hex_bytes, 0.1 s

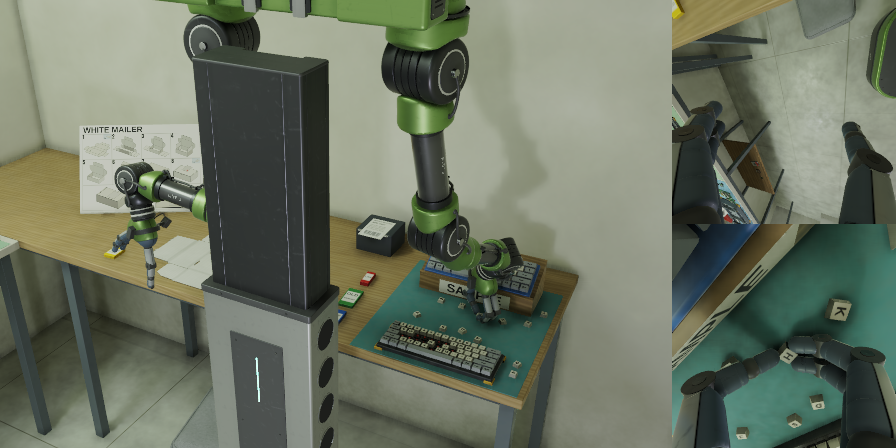R 380 1130 1617, -1 100 0, 45 0 -89, 9, tips 0 -13 129, 12 13 131, -12 14 131. L -516 957 1604, -33 93 14, 67 33 -67, 126, tips 0 75 145, 12 -74 147, -12 -74 147. Base. Camera 1933, 0 47 89, 100 0 0

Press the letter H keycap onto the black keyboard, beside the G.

800800800800800800FFF800800800800800800800800800800800800800800800000800800800800800800800800800800800800
